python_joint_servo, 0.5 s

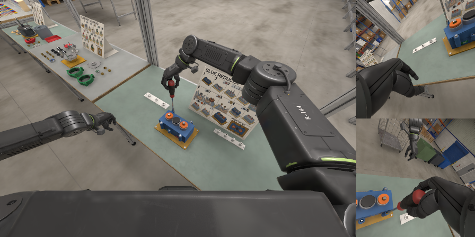R joints 87 10 -91 52 122 -68 -63, 590 36 1146, 0 0 -100, -14 99 0, 28, tips 12 18 104, 20 59 105, 5 60 105, -8 33 55, -18 33 50. L joints 46 87 -73 127 41 -42 51, 422 324 1042, 0 0 -100, -99 17 0, 10, tips 13 -24 105, 13 -56 106, 5 -37 62, -9 -34 55, -18 -33 50. Torso joints 893. Base. Head 0 56. Camera 126 3 1551, 56 0 -83, 0 -100 0
right.servo_j([1.525, 0.175, -1.589, 0.911, 2.121, -1.181, -1.104])
right.gripper.move(0.028)
right.move_thumb(0.012, 0.018, 0.104)
right.move_index(0.020, 0.059, 0.105)
right.move_middle(0.005, 0.060, 0.105)
right.move_ring(-0.008, 0.033, 0.055)
right.move_little(-0.018, 0.033, 0.050)
left.servo_j([0.802, 1.518, -1.274, 2.215, 0.724, -0.730, 0.884])
left.gripper.move(0.010)
left.move_thumb(0.013, -0.024, 0.105)
left.move_index(0.013, -0.056, 0.106)
left.move_middle(0.005, -0.037, 0.062)
left.move_ring(-0.009, -0.034, 0.055)
left.move_little(-0.018, -0.033, 0.050)
torso.move(0.893)
base.move(0.000, 0.000, 0.000)
head.move(0.000, 0.976)

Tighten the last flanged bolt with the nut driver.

right.servo_j([1.677, 0.315, -1.848, 1.328, 1.822, -0.719, -0.159])
right.gripper.move(0.009)
right.move_thumb(0.015, 0.039, 0.098)
right.move_index(0.019, 0.048, 0.103)
right.move_middle(0.005, 0.050, 0.102)
right.move_ring(-0.008, 0.034, 0.053)
right.move_little(-0.018, 0.033, 0.048)
left.servo_j([0.796, 1.513, -1.279, 2.209, 0.710, -0.724, 0.892])
left.move_thumb(0.013, -0.023, 0.105)
left.move_index(0.013, -0.055, 0.106)
left.move_middle(0.005, -0.036, 0.062)
torso.move(0.897)
head.move(-0.002, 0.976)
